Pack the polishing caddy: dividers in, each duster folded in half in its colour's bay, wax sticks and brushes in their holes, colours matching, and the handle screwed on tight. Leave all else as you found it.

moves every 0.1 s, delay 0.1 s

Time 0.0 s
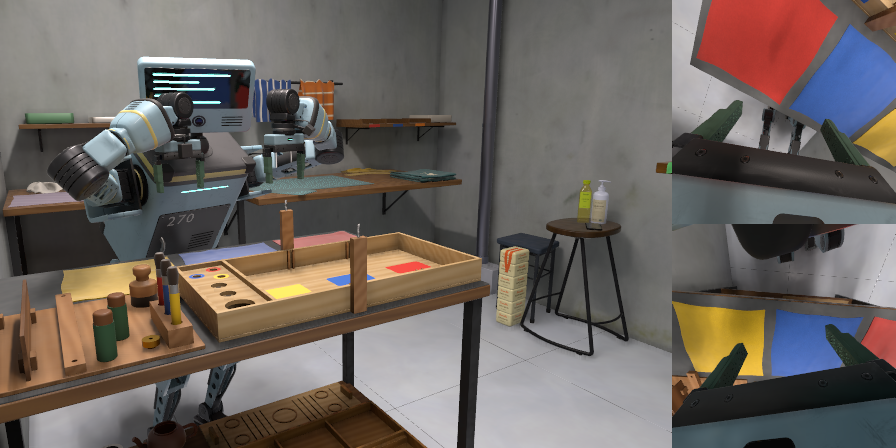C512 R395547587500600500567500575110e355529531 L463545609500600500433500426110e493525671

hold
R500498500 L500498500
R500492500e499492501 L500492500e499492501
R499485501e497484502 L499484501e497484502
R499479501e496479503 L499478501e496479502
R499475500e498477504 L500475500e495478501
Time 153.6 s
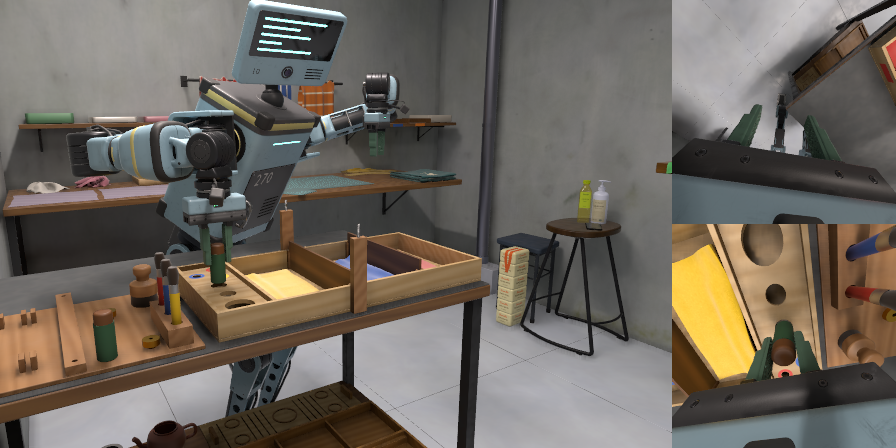C512 R440569489500600499414500449029e370518521 L532531654499600500459500409060e541496728

R500503500
R500506501
R500507502
R499506501
R499504500
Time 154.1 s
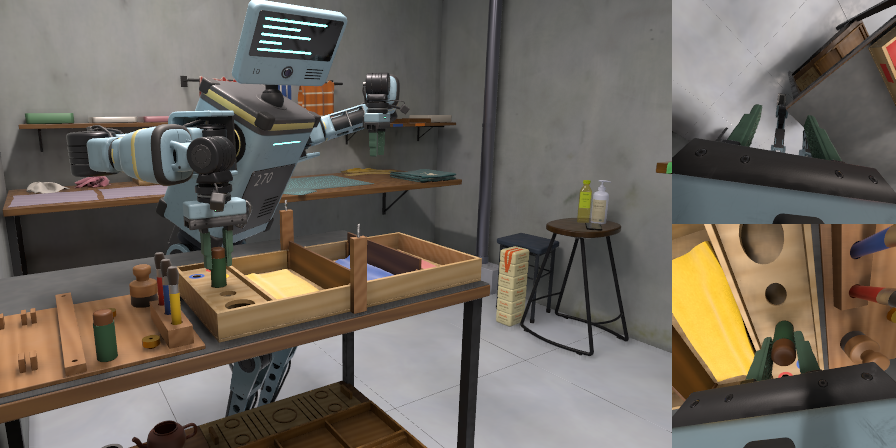C512 R440572489500600499414500449029e370518521 L532531654499600500459500409060e541496728

R500502500
hold
hold
R500502501
R500505500
R500508500
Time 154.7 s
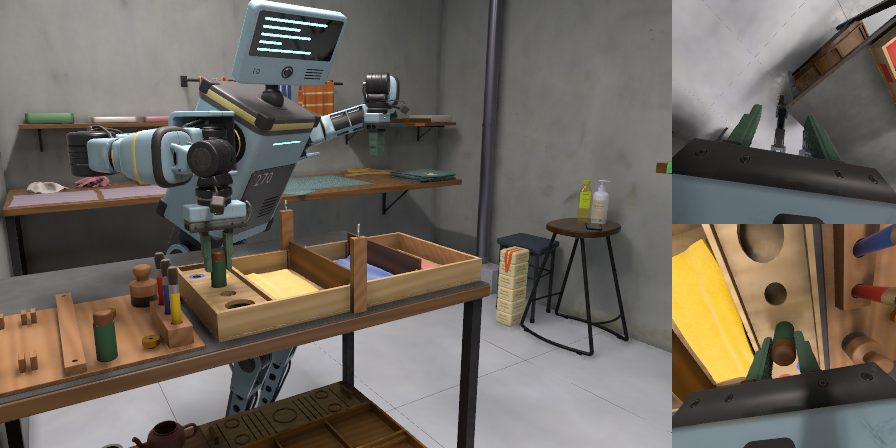C512 R440573489500600499414500449029e370518521 L532531654499600500459500409060e541496728

R500510500
R500511500
R500511500
R500509500
R500507500
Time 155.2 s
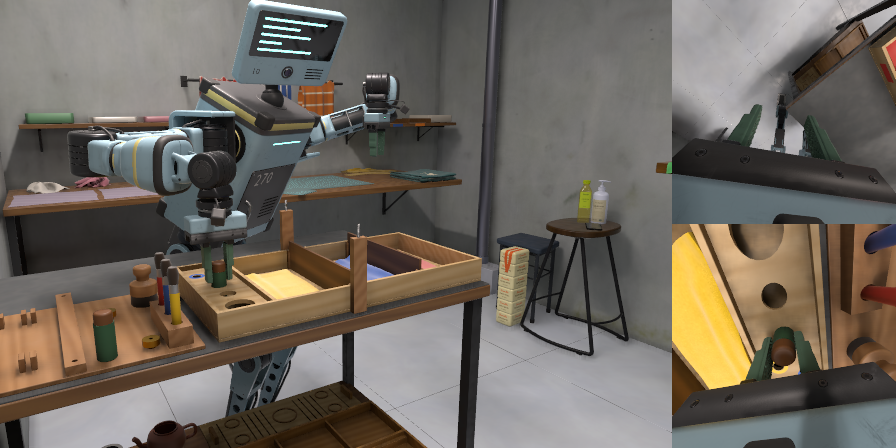C512 R440579489500600500414499449029e370518521 L532531654499600500459500409060e541496728

hold
hold
R500501500500500500517
hold
hold
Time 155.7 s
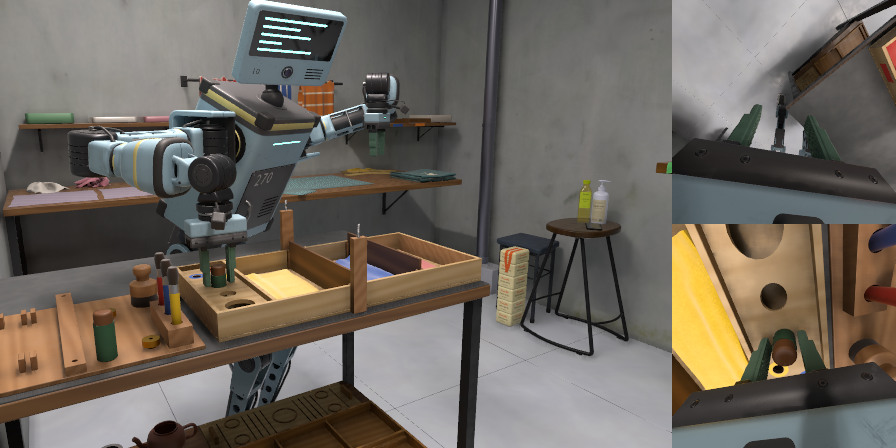C512 R440580489500600499414500449045e370518520 L532531654499600500459500409060e541496728

hold
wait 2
R501490500
R501479500
R500467500
R498458499
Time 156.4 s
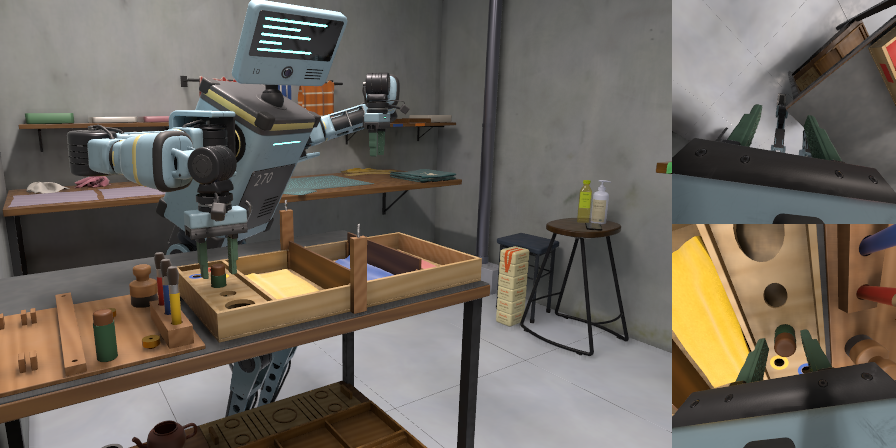C512 R440574489500600499414500449046e370517521 L532531654499600500459500409060e541496728

R496454495e502502499
R493457488500500500500e503503498
R488468477499500499500
R482481467498500498500
R479494461497500499500
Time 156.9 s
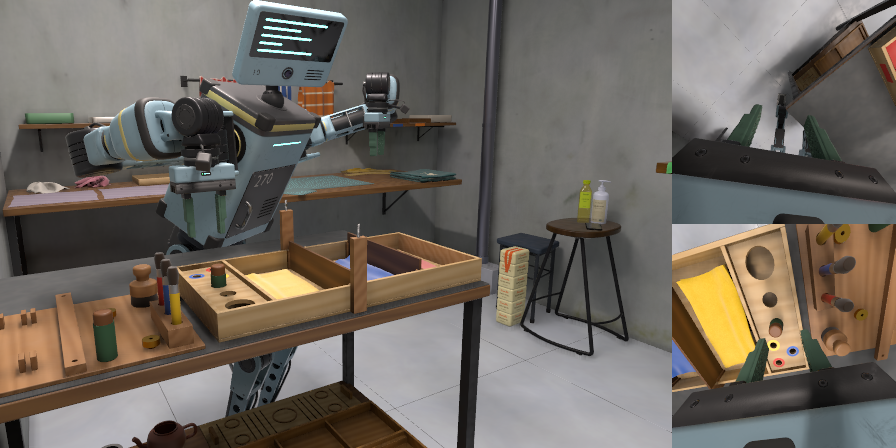C512 R436553482502600498414500449046e371517520 L532531654500600500459500409060e541496728

R478499459496500499504
R479501459496500499500
R478500459496500498500
R478499459496500498497e506502496
R477500459496500499500e510502494
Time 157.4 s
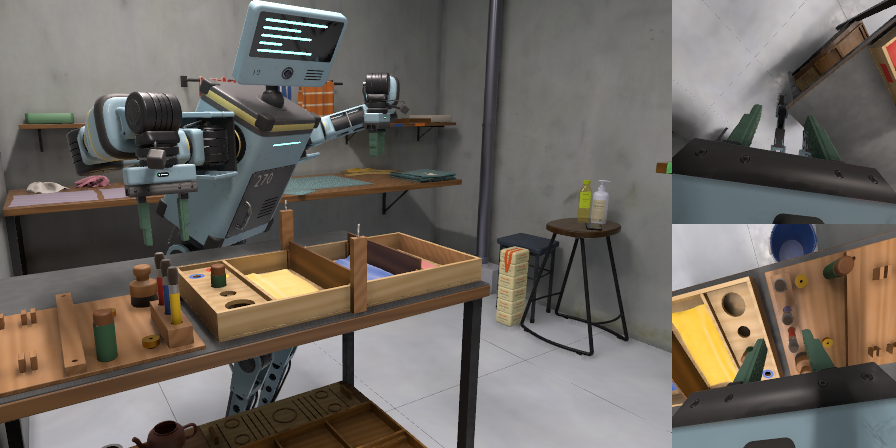C512 R424552459505600492414500449050e372517520 L532531654499600500459500409060e541496728

R478500459496500498500e514500492
R478501458
R479506459496500499500
R481514463496500499500
R486527472497500499500
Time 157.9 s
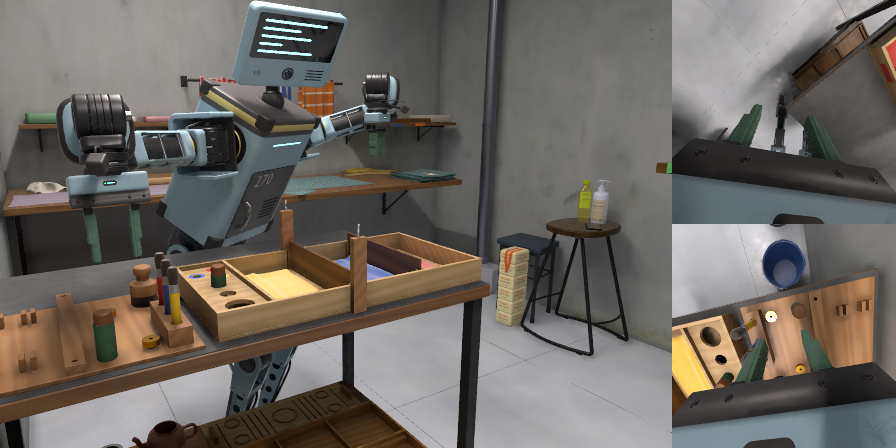C512 R413554437508599487414501449047e380517515 L532531654500600500459500409060e541497728

R493539482
R498545490
R502545495
R501537497
R499525498499501500500
